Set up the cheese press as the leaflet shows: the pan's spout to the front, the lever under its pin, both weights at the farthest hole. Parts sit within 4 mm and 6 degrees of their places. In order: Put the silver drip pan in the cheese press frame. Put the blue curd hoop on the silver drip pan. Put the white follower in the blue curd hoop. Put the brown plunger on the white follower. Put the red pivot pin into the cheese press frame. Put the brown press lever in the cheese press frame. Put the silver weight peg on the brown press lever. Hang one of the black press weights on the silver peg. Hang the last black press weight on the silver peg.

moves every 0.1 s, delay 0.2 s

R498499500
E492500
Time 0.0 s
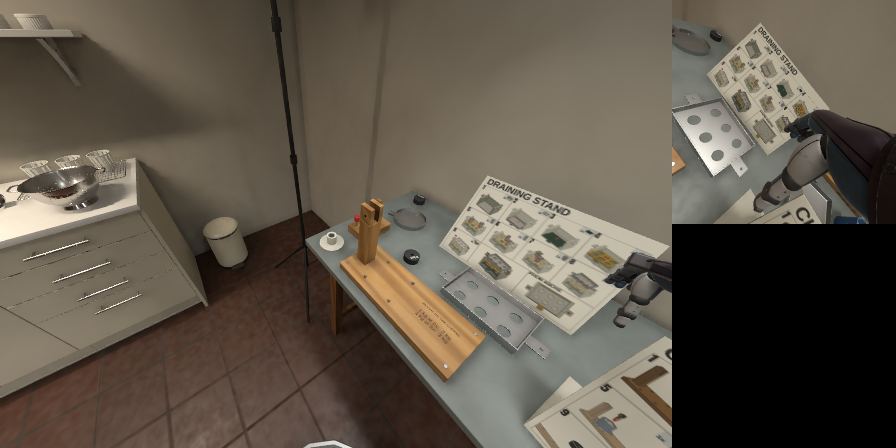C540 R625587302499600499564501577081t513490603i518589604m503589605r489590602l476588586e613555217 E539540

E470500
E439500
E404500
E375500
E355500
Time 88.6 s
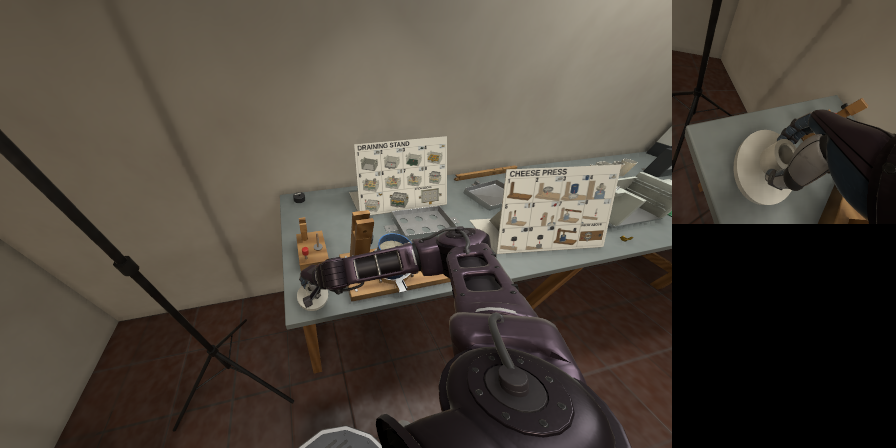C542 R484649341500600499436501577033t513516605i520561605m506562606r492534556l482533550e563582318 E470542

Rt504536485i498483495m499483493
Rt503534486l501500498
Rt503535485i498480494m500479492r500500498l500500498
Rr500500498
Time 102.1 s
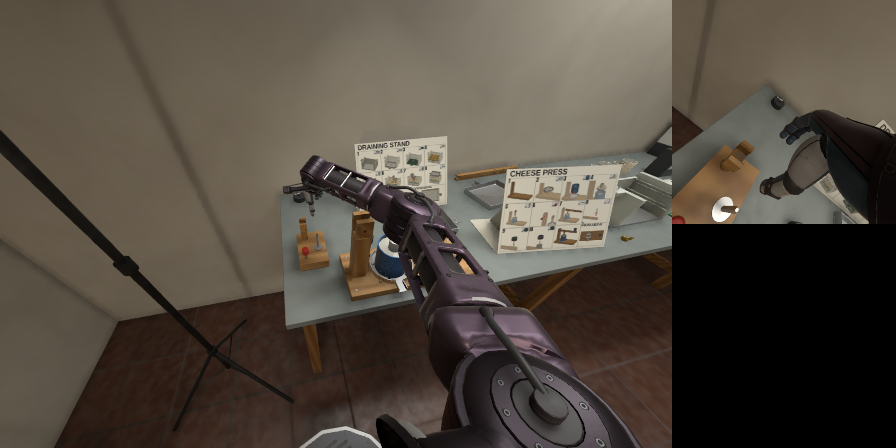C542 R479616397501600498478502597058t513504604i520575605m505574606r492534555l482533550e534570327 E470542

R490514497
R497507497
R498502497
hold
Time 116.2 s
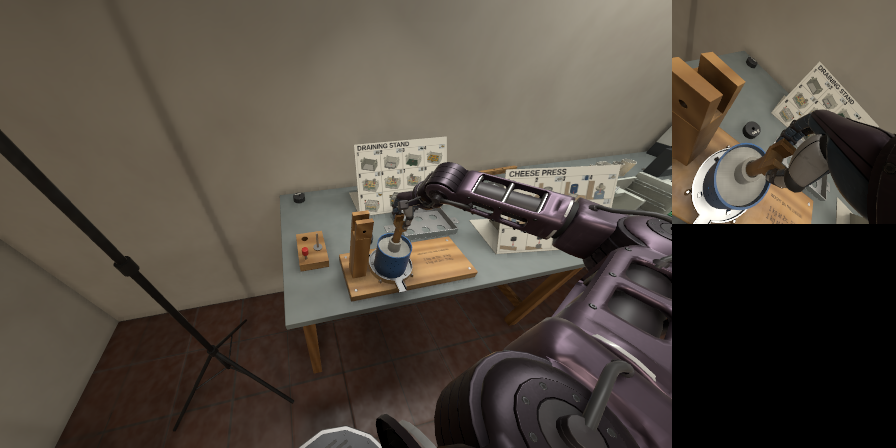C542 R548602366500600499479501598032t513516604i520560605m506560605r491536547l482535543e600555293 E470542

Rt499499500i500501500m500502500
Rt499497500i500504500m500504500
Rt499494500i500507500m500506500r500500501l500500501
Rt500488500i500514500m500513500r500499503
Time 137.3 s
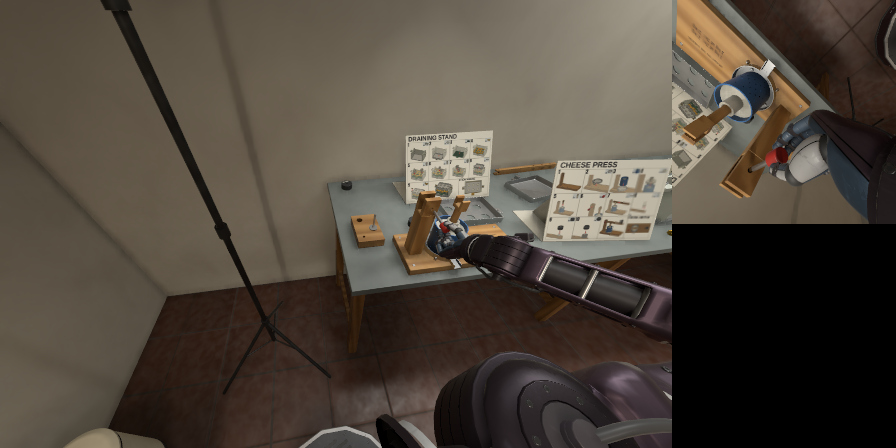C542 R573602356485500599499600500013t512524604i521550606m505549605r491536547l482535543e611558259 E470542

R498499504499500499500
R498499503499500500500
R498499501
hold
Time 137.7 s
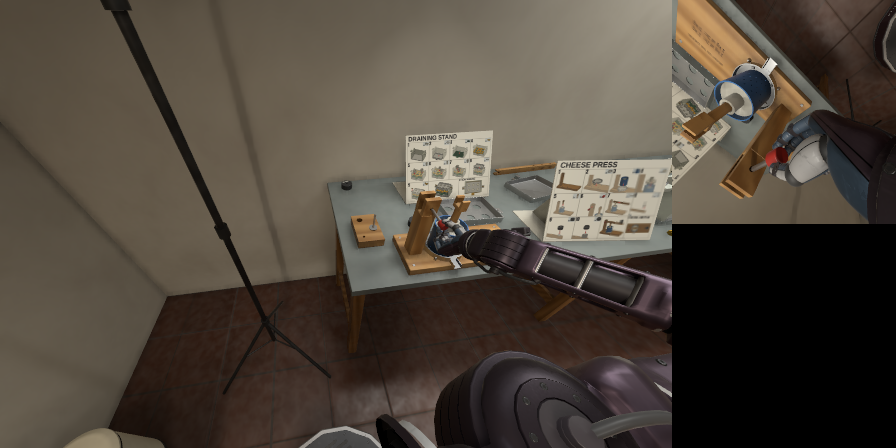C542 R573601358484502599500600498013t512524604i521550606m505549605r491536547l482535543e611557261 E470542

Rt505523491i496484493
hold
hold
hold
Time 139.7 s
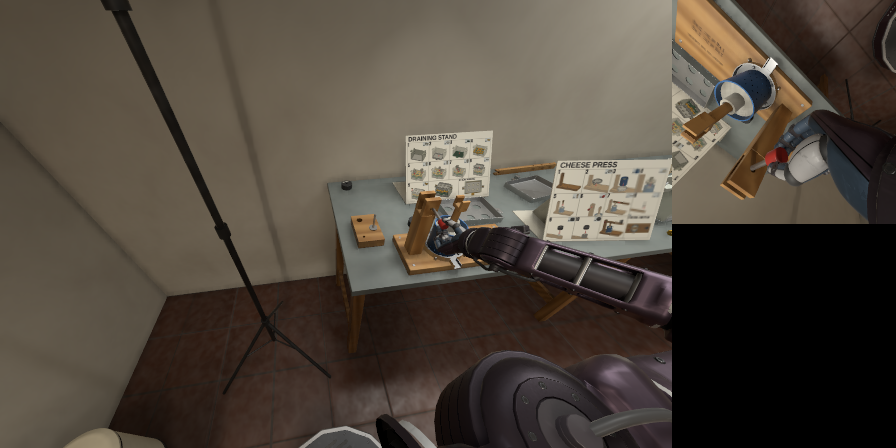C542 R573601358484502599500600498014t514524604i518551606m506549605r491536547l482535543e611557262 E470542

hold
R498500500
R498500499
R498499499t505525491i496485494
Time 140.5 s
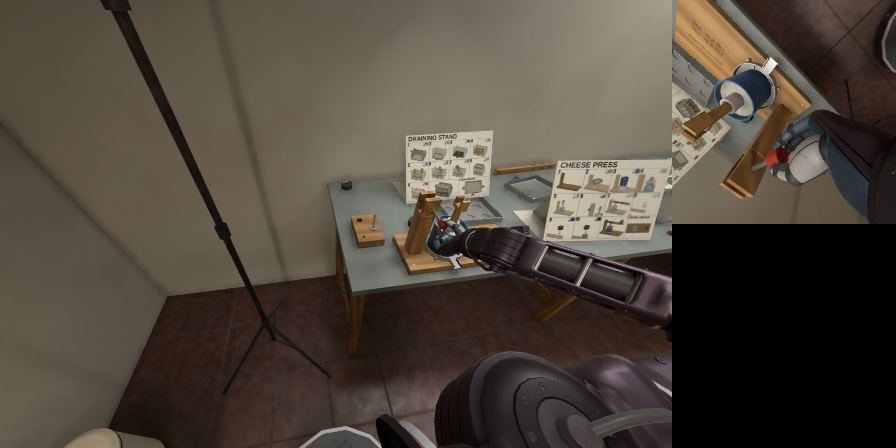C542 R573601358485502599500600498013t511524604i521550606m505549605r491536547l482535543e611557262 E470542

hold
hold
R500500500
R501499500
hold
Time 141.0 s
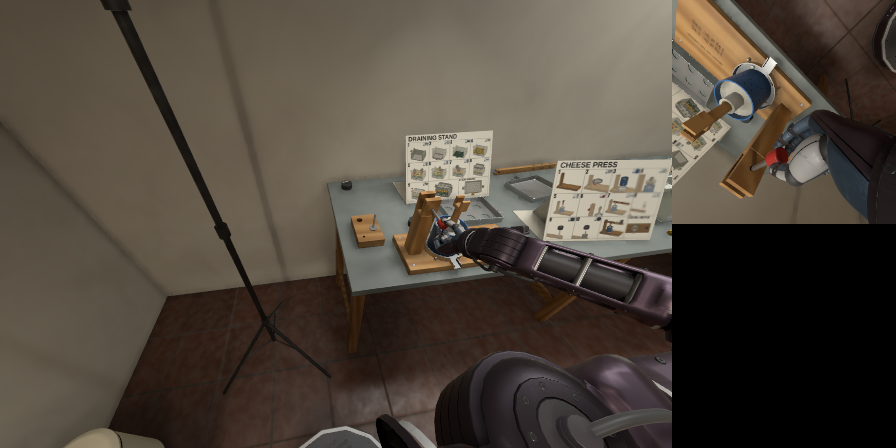C542 R573601358484502599500600498014t512524604i520551606m505549605r491536547l482535543e611557262 E470542

hold
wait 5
R498500501
hold
R498500502
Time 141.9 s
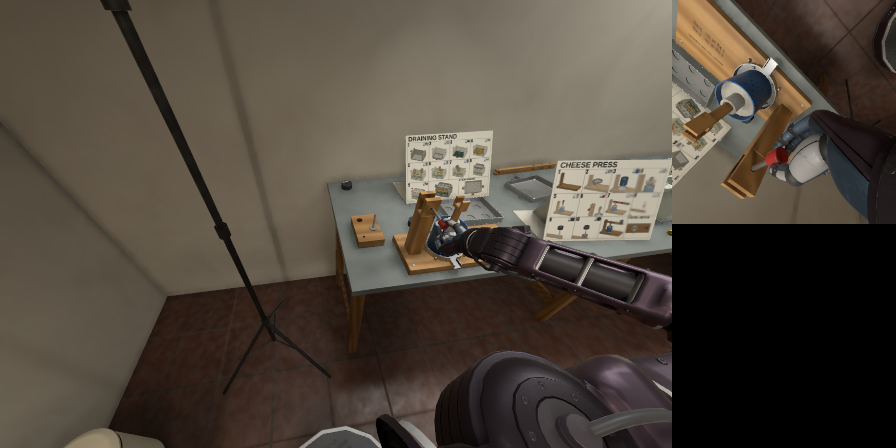C542 R573601358485502599500600498014t512524604i520551606m505549605r491536547l482535543e611557261 E470542

R498499502
R498499502
R498500502
R498500503
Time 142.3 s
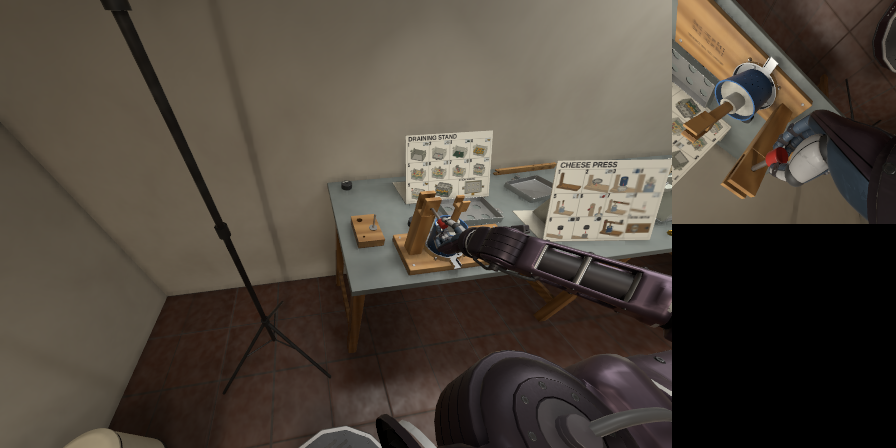C542 R573601359485502599500600498014t512524604i520551606m505549605r491536547l482535543e611557262 E470542

R498500504
R498500504
R498500504
R498500504
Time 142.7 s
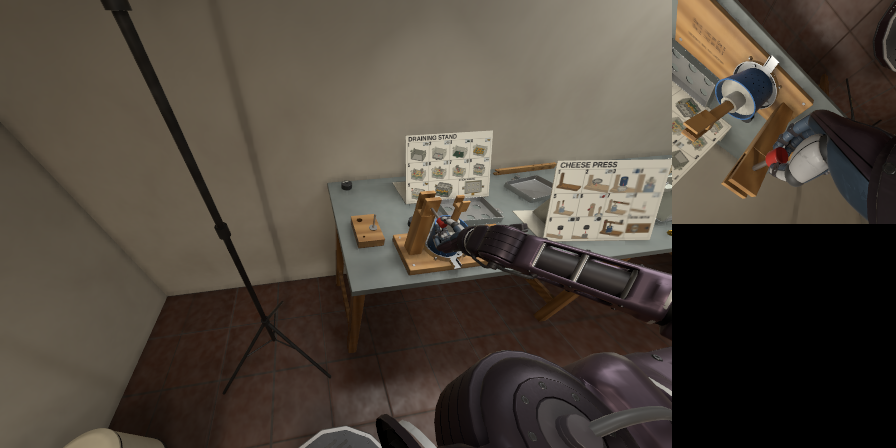C542 R573601360484502599500600498014t512524604i520551606m505549605r491536547l482535543e611557264 E470542

R498500505
R497500505
R497500506
R497500505
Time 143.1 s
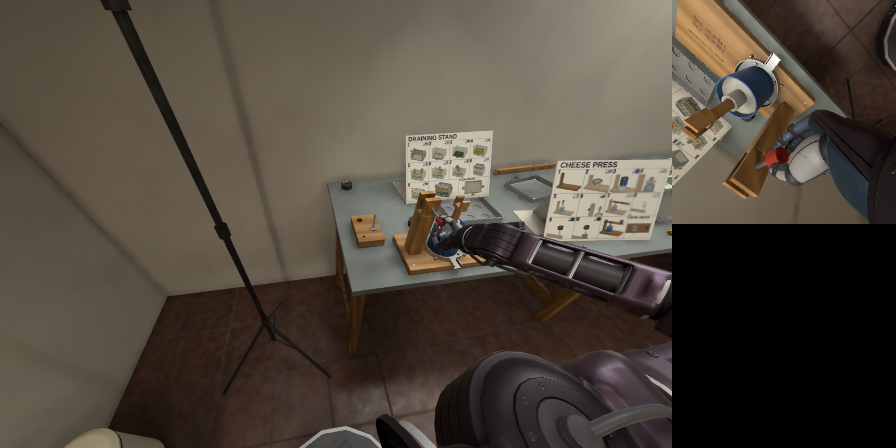C542 R573601362485502599500600498014t512524604i520551606m505549605r491536547l482535543e611557265 E470542

R498499505
R498499505
R498499505
R498500505
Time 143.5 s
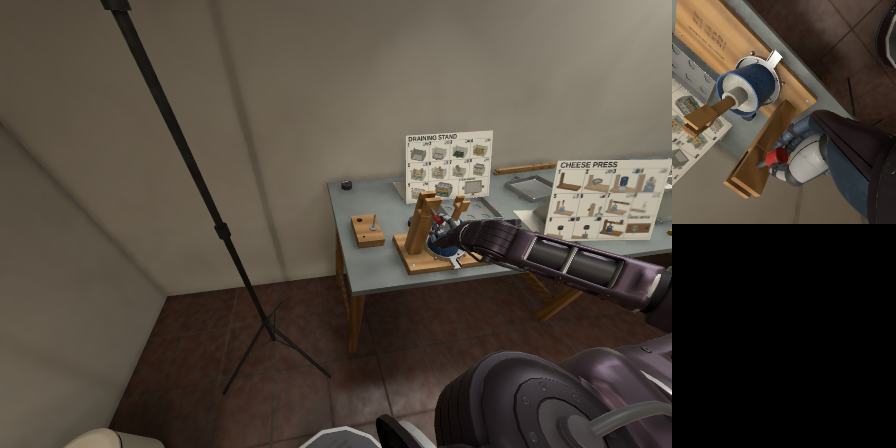C542 R572601364485502599500600498014t512524604i520551606m505549605r491536547l482535543e610557267 E470542

R498499505
R498499505
R498499505
R498500505
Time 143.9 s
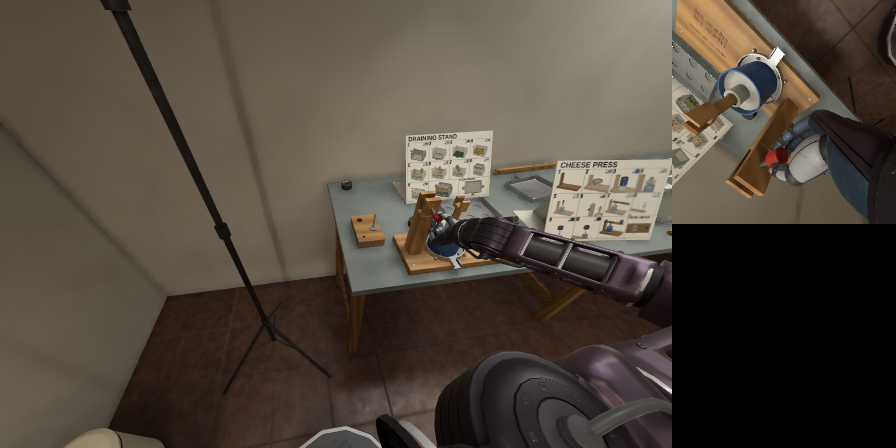C542 R572601366484502599500600498014t512524604i520551606m505549605r491536547l482535543e610557269 E470542

R498500505
R498500504
R498499504
R499499504
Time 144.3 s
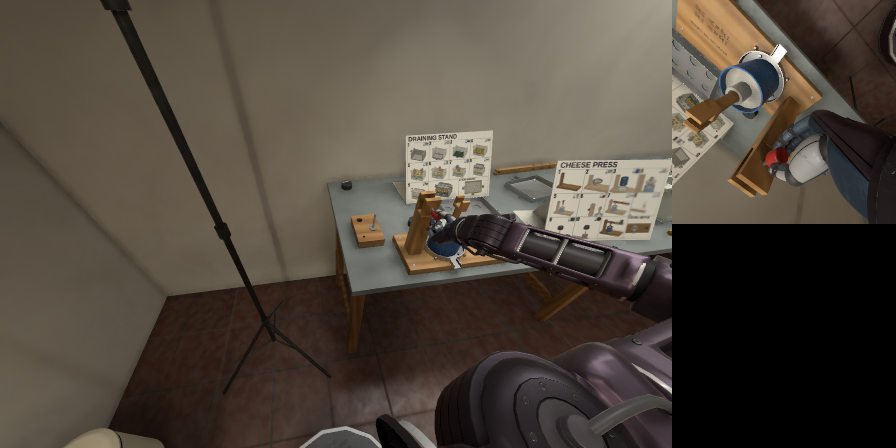C542 R572601368484502599500600498014t512524604i520551606m505549605r491536547l482535543e609557271 E470542

R499499505
R498500505
R498500505
R498500505
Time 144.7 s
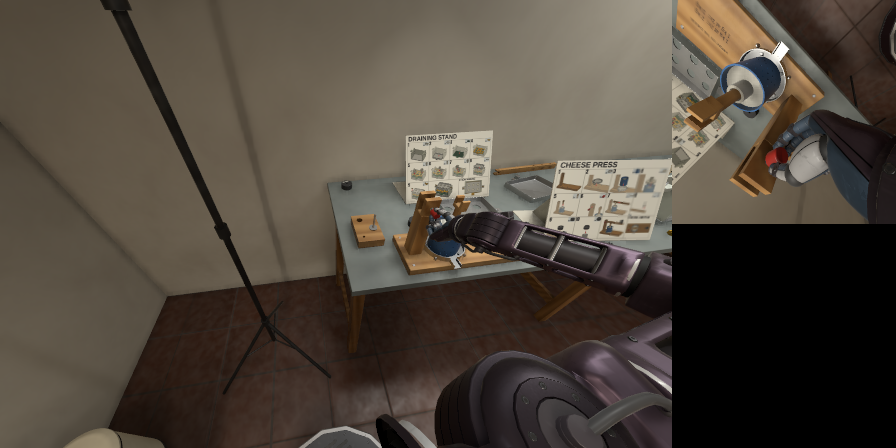C542 R572601369484502599500600498014t512524604i520551606m505549605r491536547l482535543e609557273 E470542

R498500505
R498500505
R497500505
R497500504
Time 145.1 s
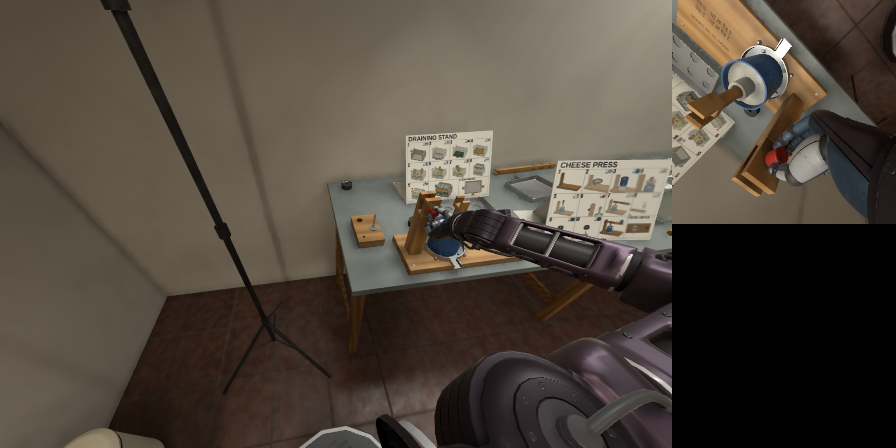C542 R571601372485502599500600498014t512524604i520551606m505549605r491536547l482535543e608557275 E470542

R499500500t505521493i497485494m500492497
Rt505522492m500492496
R499500500i497484494
Rt504522492
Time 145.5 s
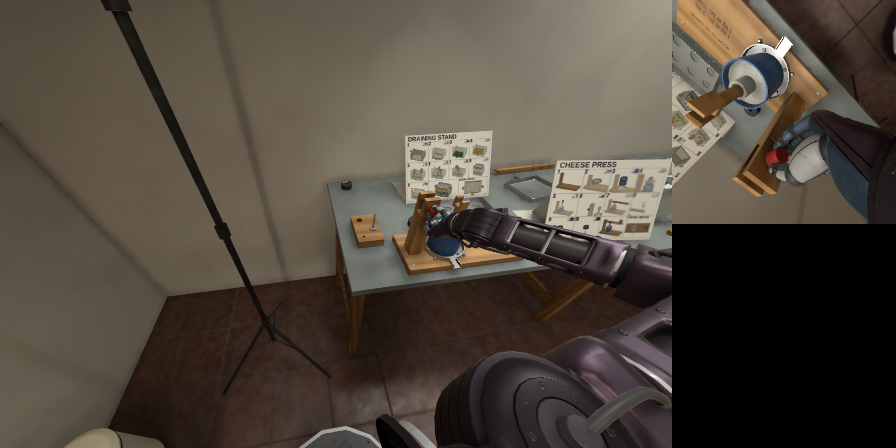C542 R571601372484502599500600498014t513524604i520551606m505549605r491536547l482535543e608557275 E470542

hold
hold
R498499500t502518494i498487495m500494497
Rt501507498i499495498m500498499
Rt500499500i500501500m500501500
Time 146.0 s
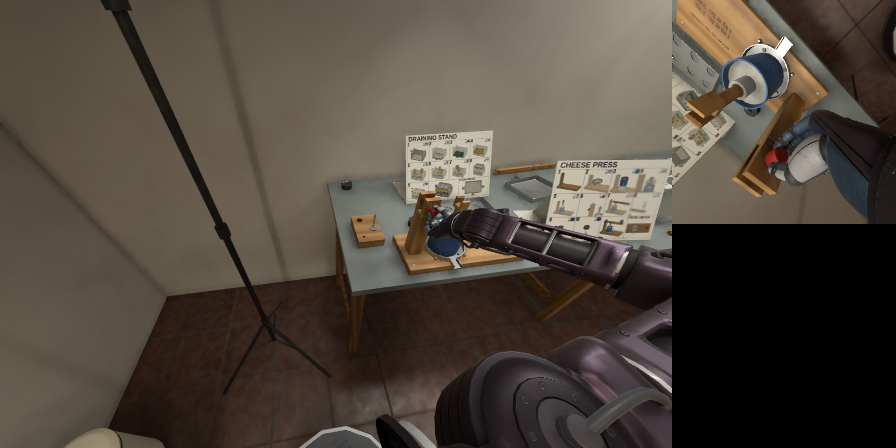C542 R571602372485502599500600498014t513524604i520551606m505549605r491536547l482535543e608557275 E470542

Rt500497500i499503500m500503500
Rt500495500i500505500m500505500
Rt500485500i499516499m500518500r500500501l500498502
Rt500487500i500516499m500518500r500498505l500499504
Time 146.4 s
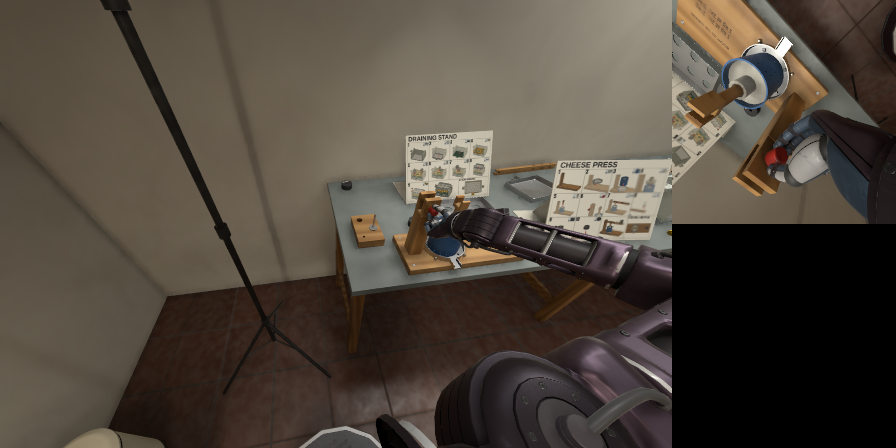C542 R571601372485502599500600498020t513521604i520554606m505552605r491536547l482535543e608557275 E470542

Rt500493500i500511499m500512500r500499504
Ri500503500l500500502
Rr501498503l500500501
Rr501498503l500500501
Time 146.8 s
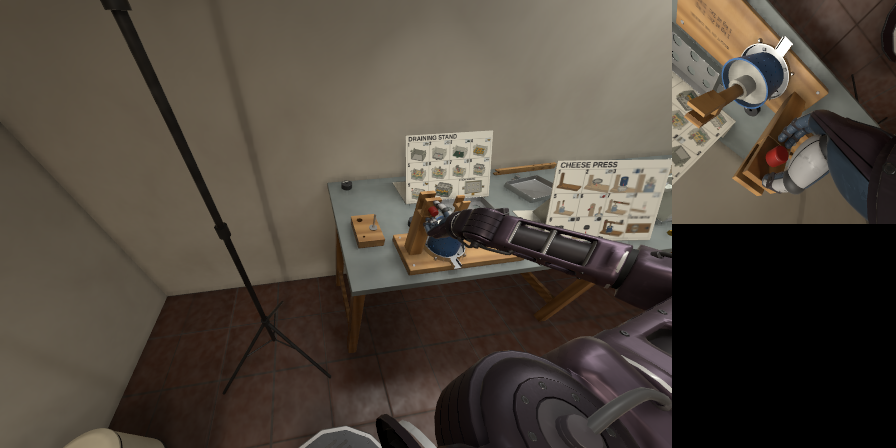C542 R571601372484502599500600498047t513510604i520569605m505569605r491535551l482534546e608557275 E470542

hold
Rr500501502l501499503
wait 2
R499500497
R500500493
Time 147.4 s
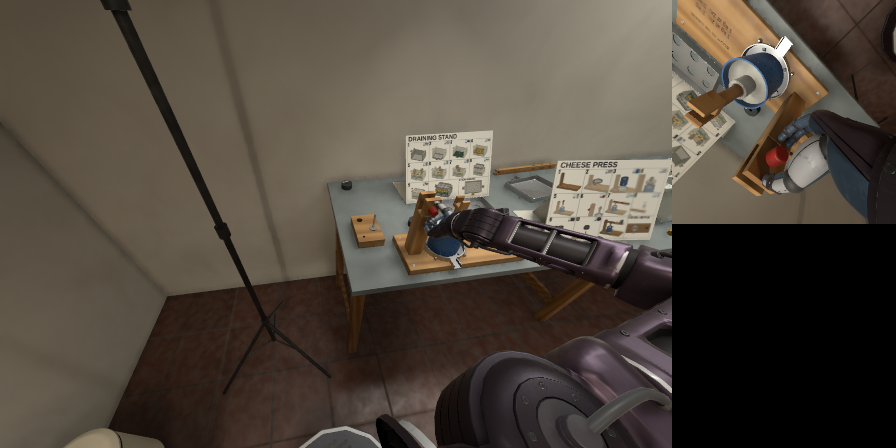C542 R571601372484502599500600498047t513510604i520569605m505569605r492534555l482532550e608557275 E470542

R501500487
R501499482
R502499479
R501499479
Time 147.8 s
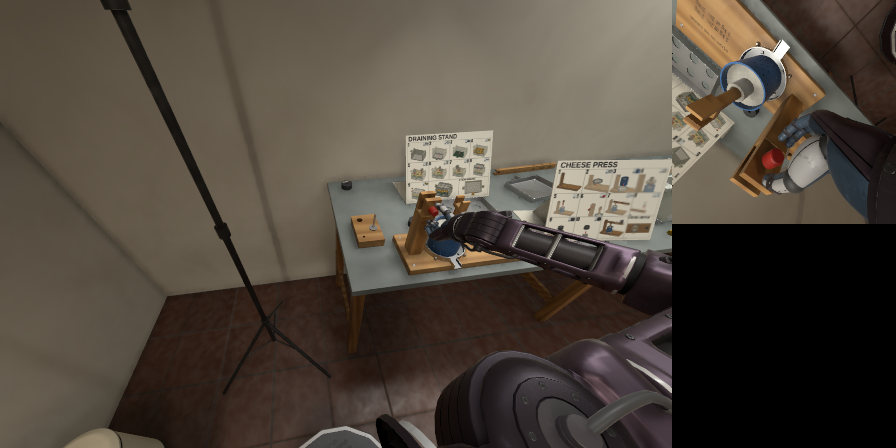C542 R572601367485502599500600498047t513510604i520569605m505569605r492534555l482532550e609557271 E470542

R500499483
R500500488
hold
R499500498
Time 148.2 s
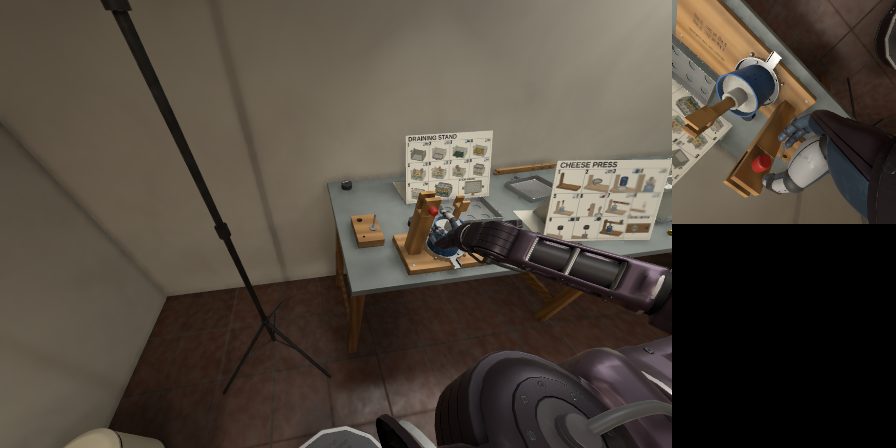C542 R572601361485502599500600498047t513510604i520569605m505569605r492534555l482532550e611557265 E470542

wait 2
R500499500500499498500t500503500i500499500m500499500
R501499500500498495500t500511499i500495499m500495499r500500499l500501499
R502497501501495491500t500504500i500498500m500498500r499500500l500501500
R503496501501493487500t500513498i500493499m500493499r500500499l500500499
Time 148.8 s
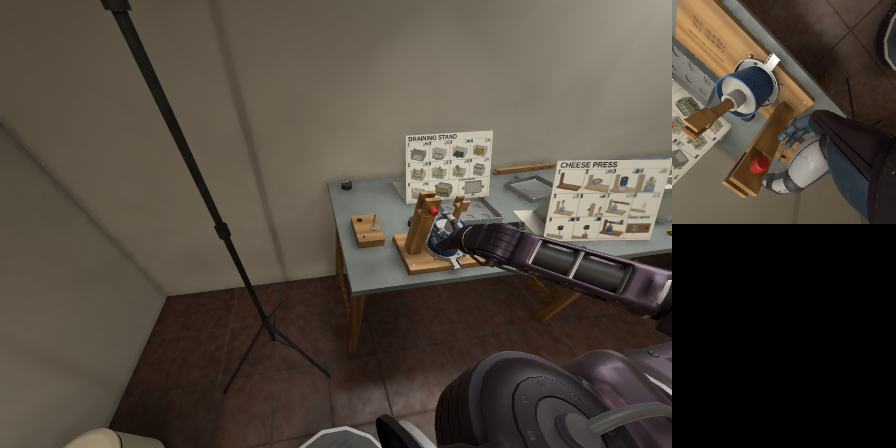C542 R573601361483503599503600498041t513513604i520567605m505567605r492534555l482533550e611556265 E470542

R504494501501491484500t500497500i500499500m500499500r500500501l500500501
R505494500501490482500
R505493500501489481500l500500501
R505493500501489480500
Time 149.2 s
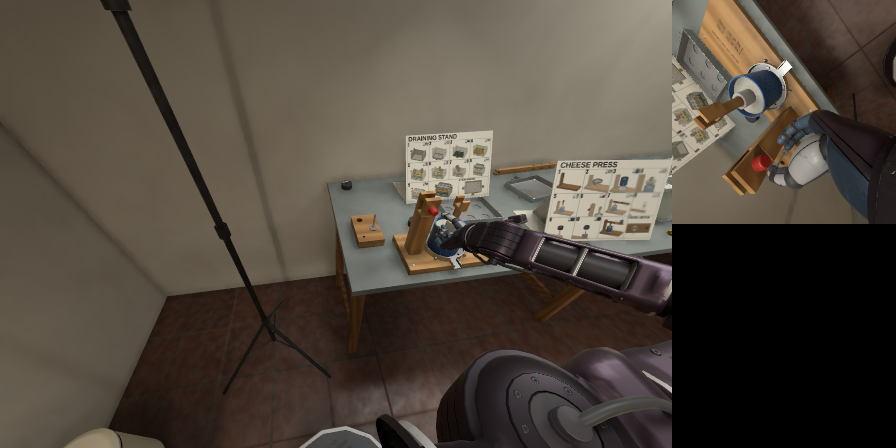C542 R574600361474506596522598500035t513517604i520564605m505564605r492534555l482533550e611553265 E470542

R505493501500490480500
R504493501500490481500
R503493500499489481500
R503493500499489481500
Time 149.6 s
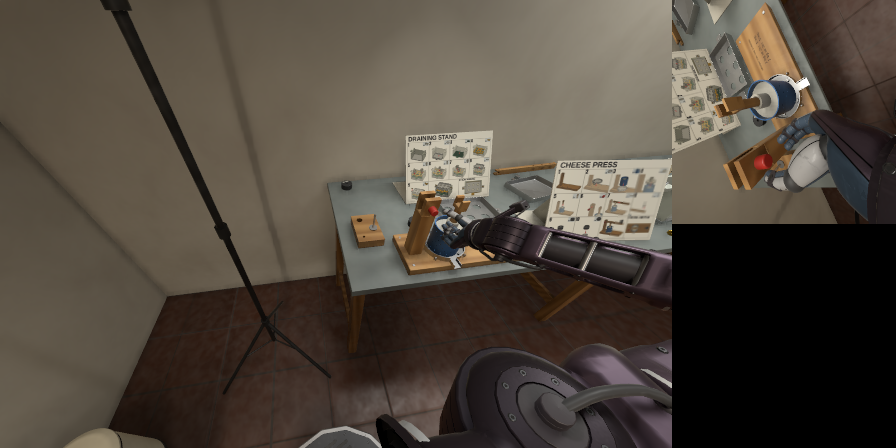C542 R577598361464512592543590505038t513514604i520564605m505564605r492534556l482533550e611549265 E470542

R503493499499489481500
R503493499499489481500
R503494499498488481500
R502494499498488481500
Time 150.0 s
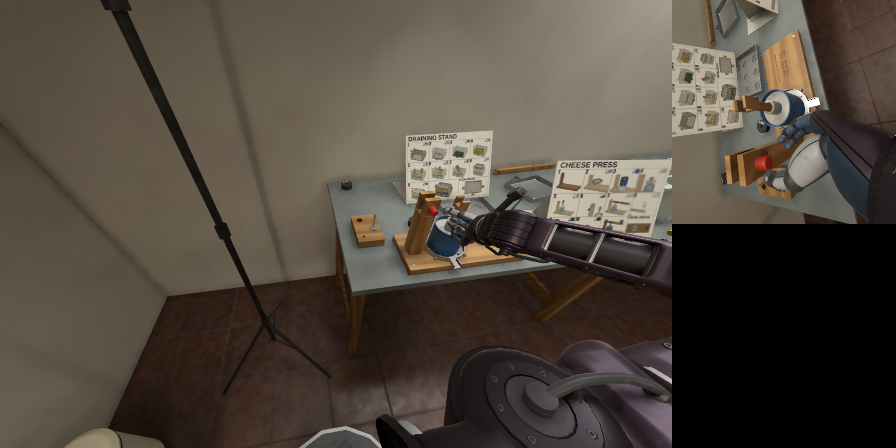C542 R578596361455523586562577511038t513514604i520564605m505564605r492534556l482533550e610544264 E470542

R502494499498488482500
R503494498497488482500
R504495497497489482500
R504495497497489482500
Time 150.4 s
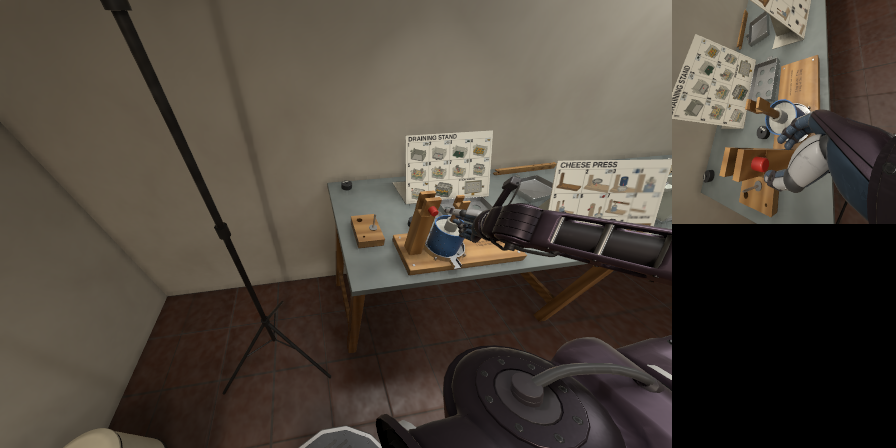C542 R580594360450537578577561521038t513514604i520564605m505564605r492534556l482533550e609540265 E470542

R503495497497488482500
R503495497496488482500
R504495497496488482500e497489499
R504495497496488482500
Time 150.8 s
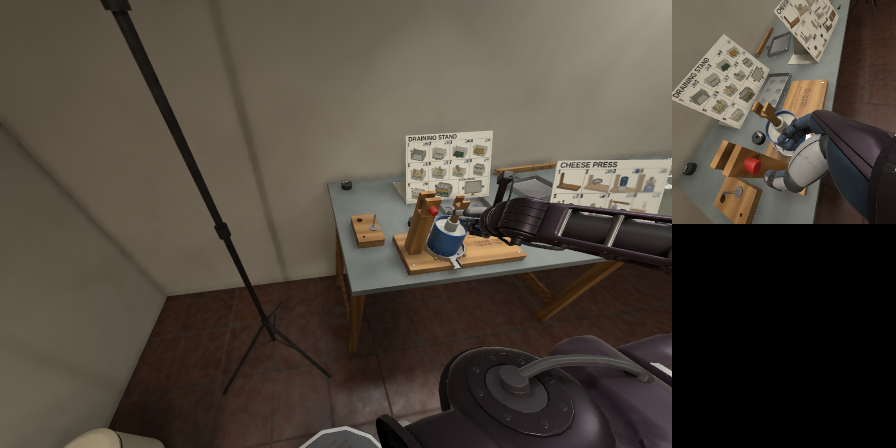C542 R582593358449553568585542531038t513514604i520564605m505564605r492534556l482533550e608534264 E470542

R504495497496487482500
R504495496495487482500
R503494496495487483500
R503494496495488483500
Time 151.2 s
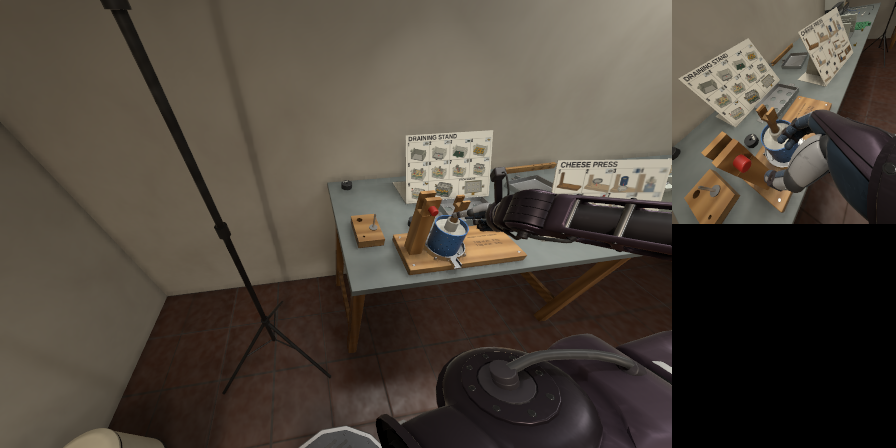C542 R584591357453568557587524543038t513514604i520564605m505564605r492534556l482533550e607529264 E470542

R503495496495488483500
R504495495494488483500
R504495495494487483500
R504494495494487483500
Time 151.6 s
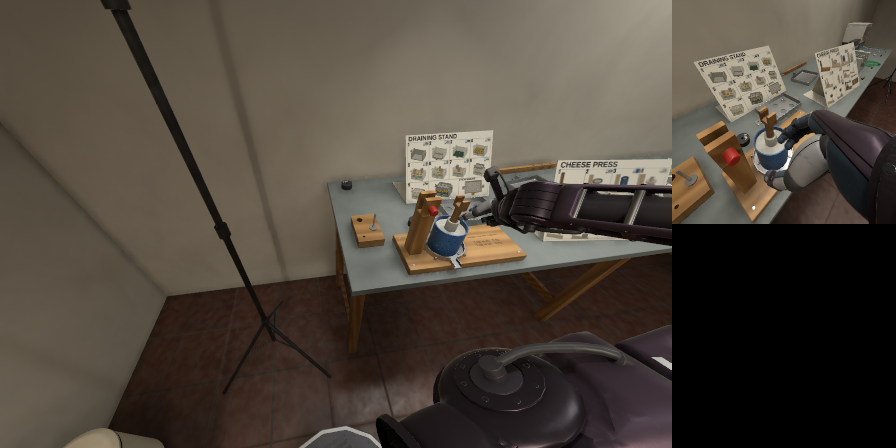C542 R586589355462581545583508556038t513514604i520564605m505564605r492534556l482533550e604523265 E470542

R503495495494487483500
R503494495493487483500
R504494495493487483500
R504494494493487484500
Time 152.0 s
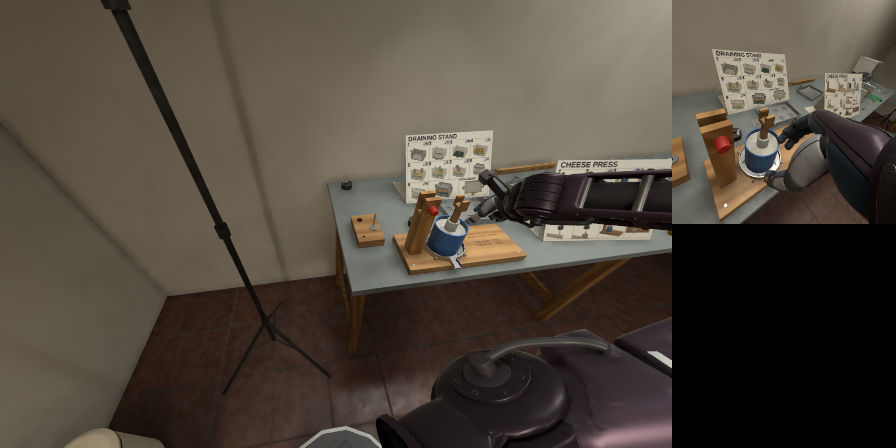C542 R589587353475591532572496569038t513514604i520564605m505564605r492534556l482533550e600516265 E470542

R505494494493486484500
R505494494493487485500
R504494495493488486500
R503495495494489487500
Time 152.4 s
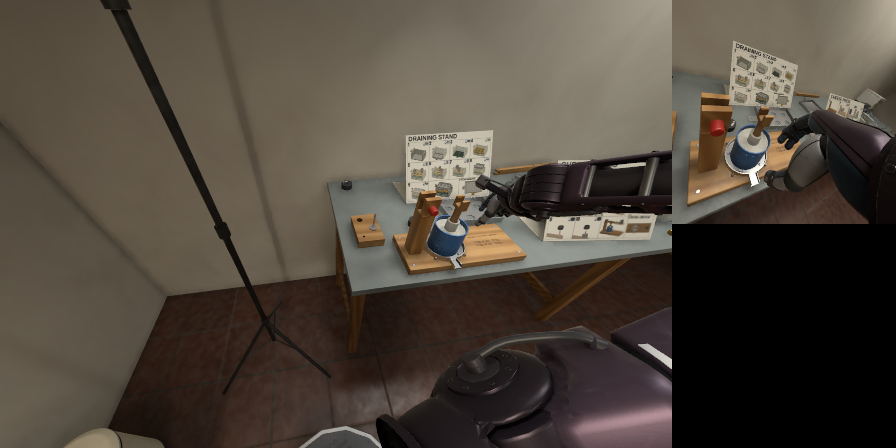C542 R592585351490597520557489581038t513514604i520564605m505564605r492534556l482533550e595509266 E470542

R502496496495491490500
R501496497497494493500
hold
hold
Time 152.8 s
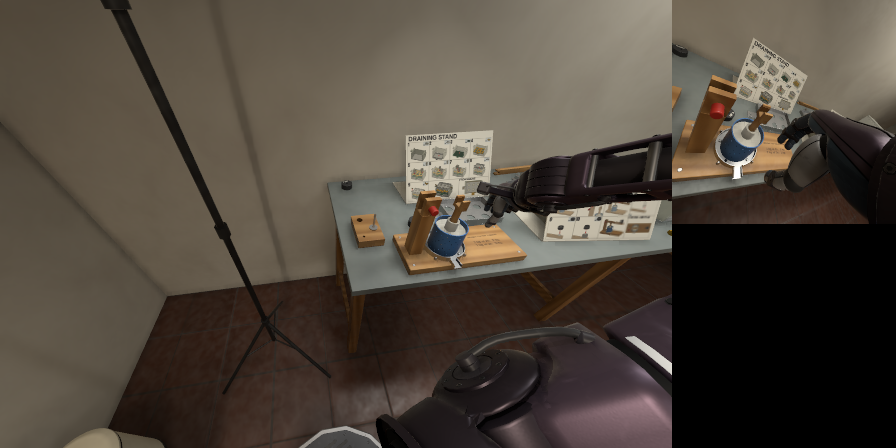C542 R594583349504599512543487589038t513514604i520564605m505564605r492534556l482533550e591504267 E470542

hold
hold
R499495500e501495501
R499486500e501487501
R499478500e500479501
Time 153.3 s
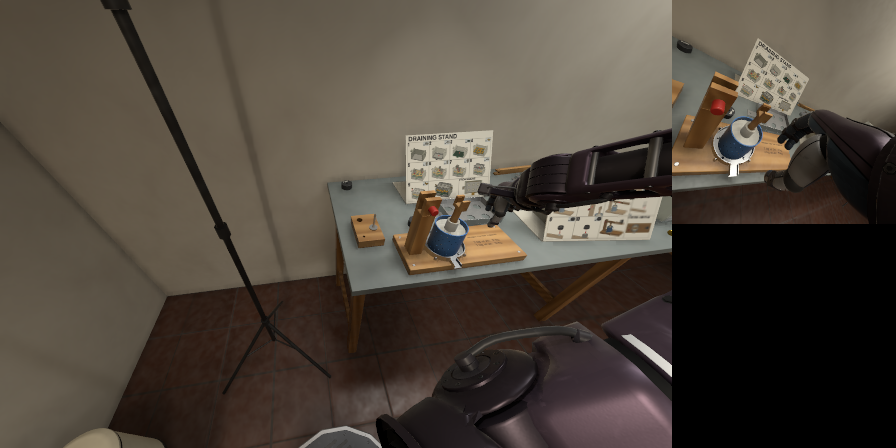C542 R594583349505599512543487590038t513514604i520564605m505564605r492534556l482533550e590503267 E470542

R498475500e500477501
R498479500e502480501
R499487500
hold
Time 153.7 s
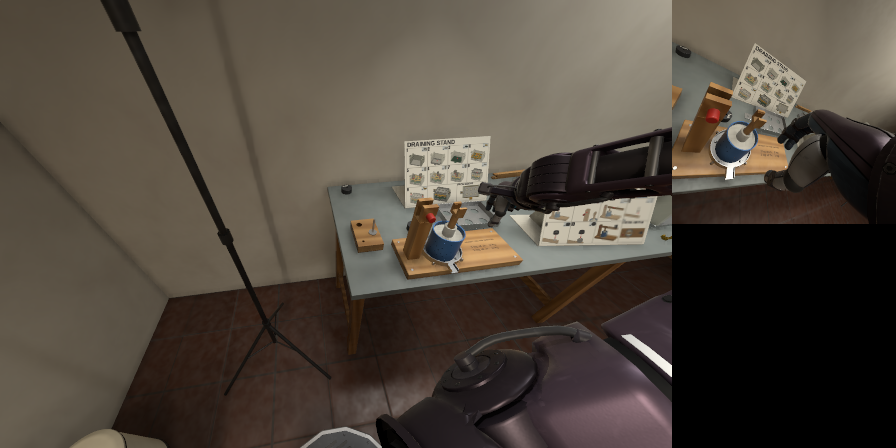C542 R594583349505599512543487590038t513514604i520564605m505564605r492534556l482533550e590503267 E470542

hold
hold
hold
hold
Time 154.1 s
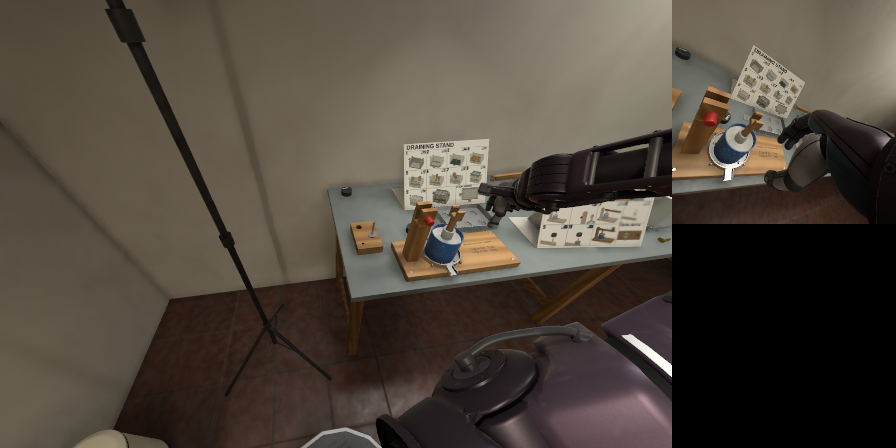C542 R594583349505599512543487590038t513514604i520564605m505564605r492534556l482533550e590503267 E470542

B499498501
B498495501
R499500500 B497492502
B496489503
B494485505
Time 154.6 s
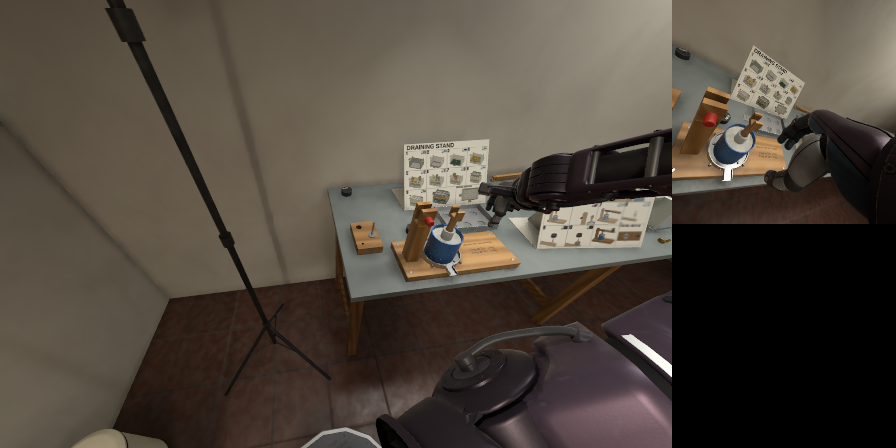C542 R594583349505599512543487590038t513514604i520564605m505564605r492534556l482533550e591503267 E470542

B493482506
B492479506
B491476507
B490473508
